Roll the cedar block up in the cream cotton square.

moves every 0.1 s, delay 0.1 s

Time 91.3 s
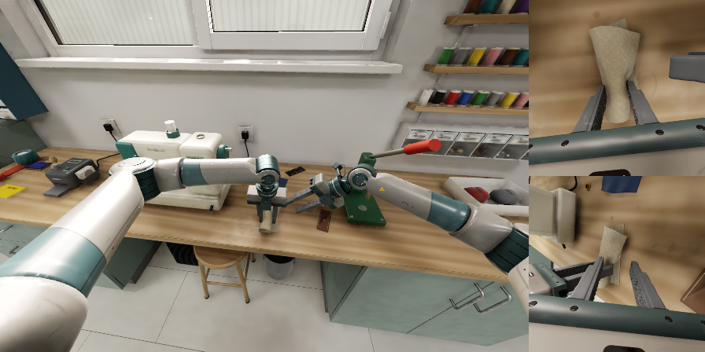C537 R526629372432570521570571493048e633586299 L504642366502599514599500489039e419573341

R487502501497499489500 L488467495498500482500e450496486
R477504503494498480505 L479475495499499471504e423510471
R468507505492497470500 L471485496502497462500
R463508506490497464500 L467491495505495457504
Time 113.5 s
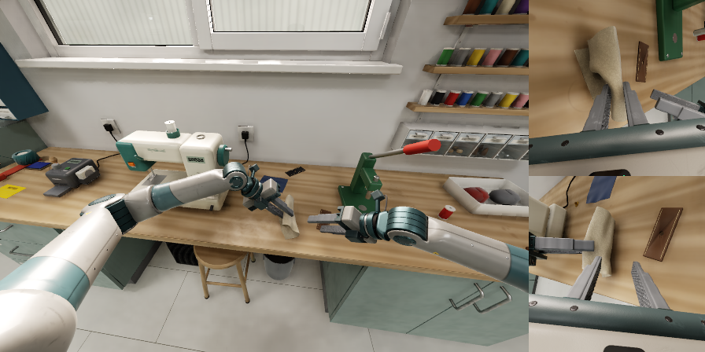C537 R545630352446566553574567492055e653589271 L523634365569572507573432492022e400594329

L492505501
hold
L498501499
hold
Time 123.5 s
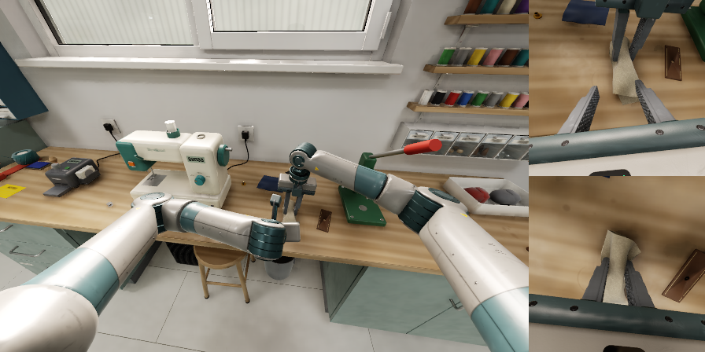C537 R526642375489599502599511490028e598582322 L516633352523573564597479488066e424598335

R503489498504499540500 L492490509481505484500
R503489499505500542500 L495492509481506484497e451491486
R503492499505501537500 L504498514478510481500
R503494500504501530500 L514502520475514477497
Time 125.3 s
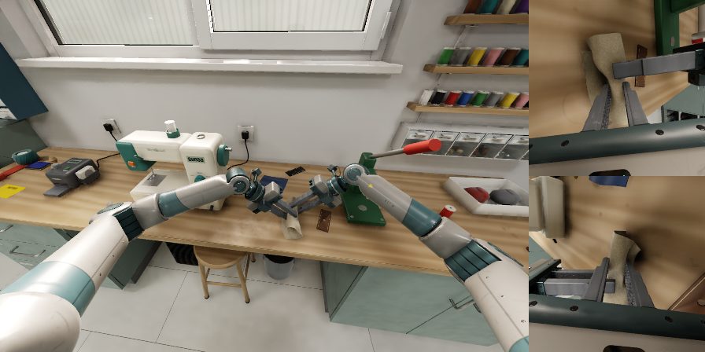C537 R528637375430571507570571493028e623602300 L528638367571570506570429493023e403600327

hold
R499499499500500500515
R499499499500500500514
hold
hold
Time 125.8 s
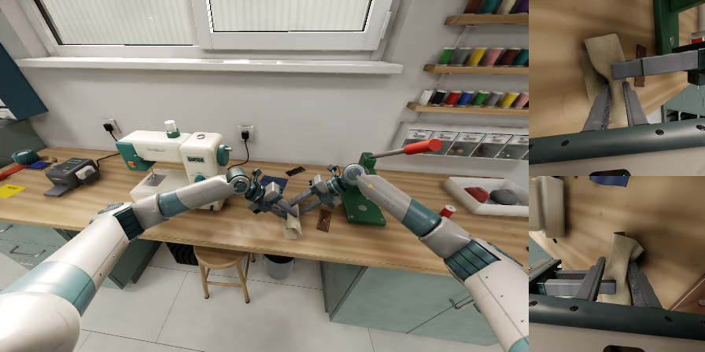C537 R528637375430571507570571493042e623602300 L528638367571570506570429492022e403600327

R505495498501501500500
R514487496502502501500
R525482490506506502500 L500498499501500505500
R534481481510511503505e540505457 L501497499502500513500
R535486473513514501507 L503496498503500525500
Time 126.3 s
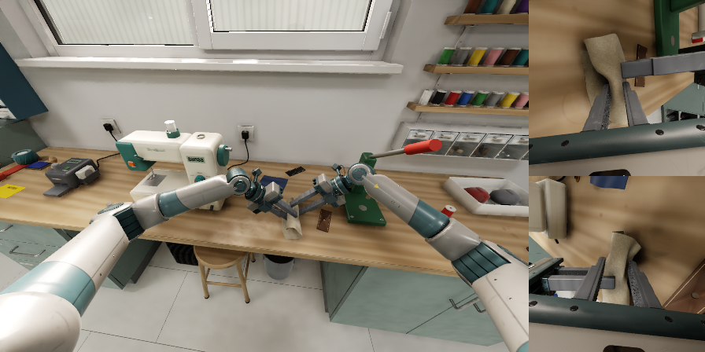C537 R532634374429570511569572493042e627601297 L528638366570571506571430492022e404600327

R528492470514514496500 L503496498504500536500
R521496470514514491505 L502497499505499545500
R516497470514513488500 L499498501506499549500
R512500471514513486507 L495500501505499541500e581451521
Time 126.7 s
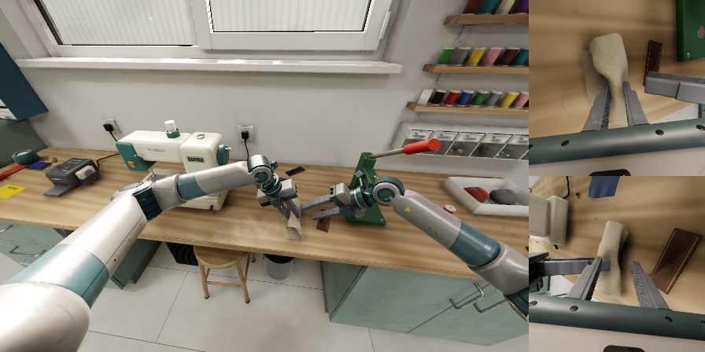C537 R542631366435568534571570493054e641602281 L529637366541591509591460490022e420587338

R506504473514512484500 L491503501504499523500e543475509
R500508475514511482506 L487508501
R496508478515511482500 L484512501500500501500
R496506481513509484503 L486511501500501502500
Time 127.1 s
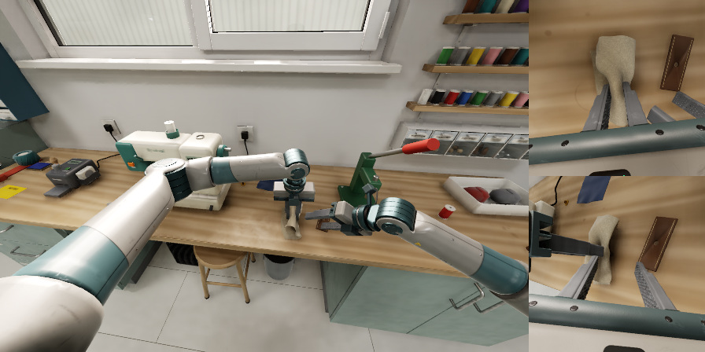C537 R545633356455571554581558492067e644603274 L526638367507599514599494490022e437575344

R499503486510507488500 L490507500500500505500
R500501491506505492500 L495503500501500506500
R500500495
hold
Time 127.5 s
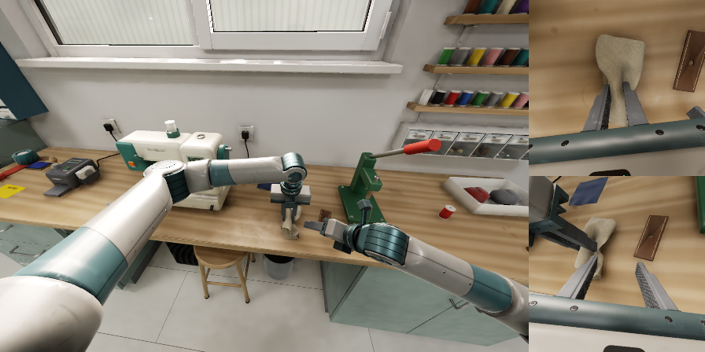C537 R545634351471569567589545491070e640610274 L523642367503599513599498490022e437576343

L498499499
hold
hold
hold
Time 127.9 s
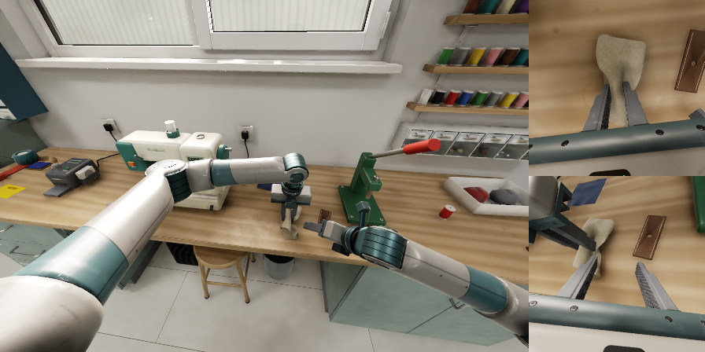C537 R545635350473569567589544491070e639611275 L523642367502599514599500490022e438576343

hold
R501499498 L503499499
R503498497 L507499498
R505498496 L512499498
R505497496 L515499498
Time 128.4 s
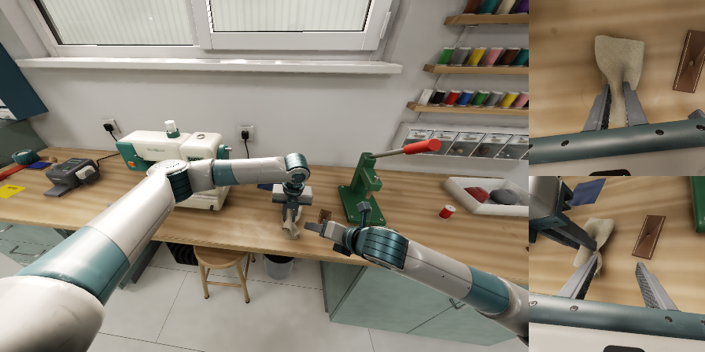C537 R546634350473569567589544491070e640610274 L525642367502599514599500490022e439576343

R505498496 L516499497
R504498496 L515499497
L511499498
L508499498
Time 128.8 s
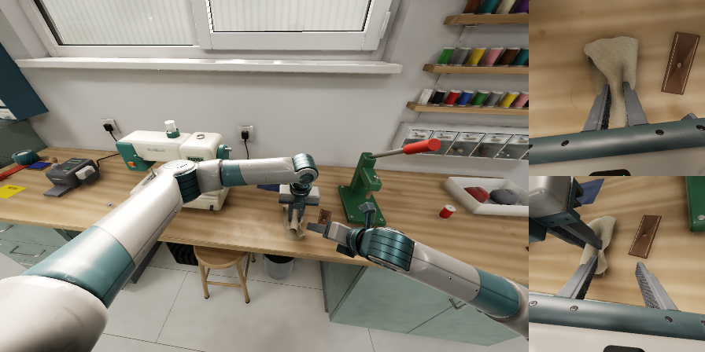C537 R548634349473569567589544491070e641609273 L530642367502599514599500490022e444576343

hold
hold
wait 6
R494504494501500498476
R490509489502501495460
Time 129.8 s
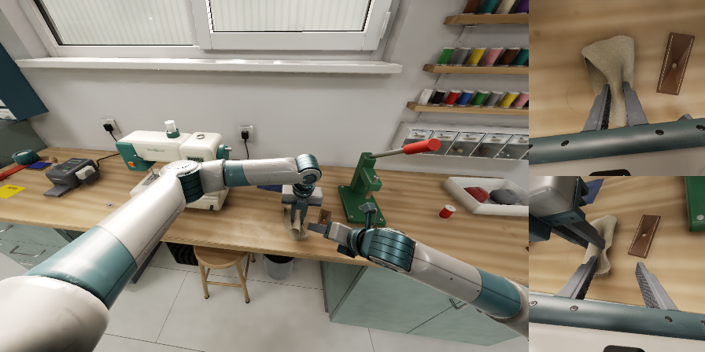C537 R548634349473569567589544491070e642609272 L532642366502599514599500490022e447576343

R486510489502501493460
R486507492502501491480
R487505496502501490500
R485503497502501490500e477501529
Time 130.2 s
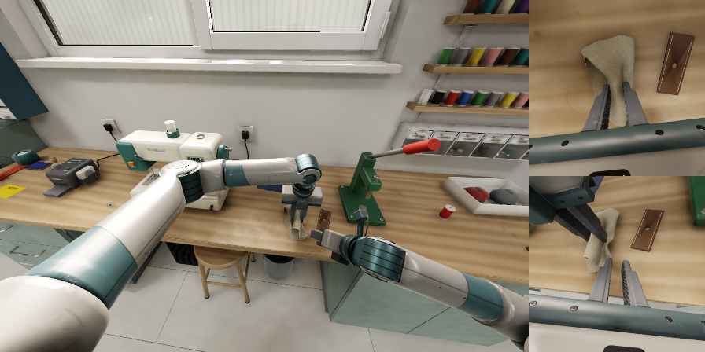C537 R544637346479569569592537491018e634615277 L532642366502599514599500490022e447576343

R485503497502501490482e484476543
R484501497502501490500e487451558
R486501498502501489500e485435566
R488501500501501489500e478443559
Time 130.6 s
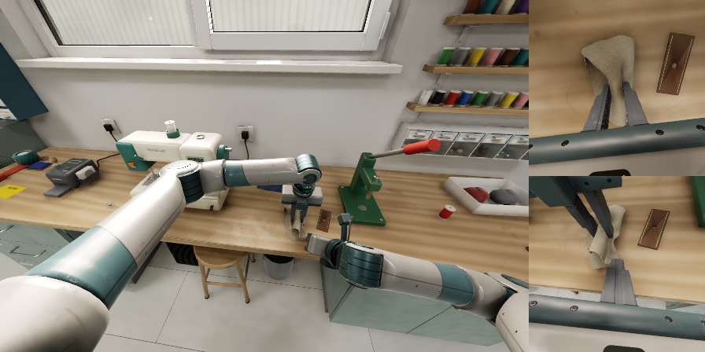C537 R539639345487569571596527491000e630609288 L532642366502599514599500490022e447576343

R489500501501501489500e473462546
R488500500501501489500e470481535
R486500500501501489500e465489531 L499498499
R481501502501500489500e459487532
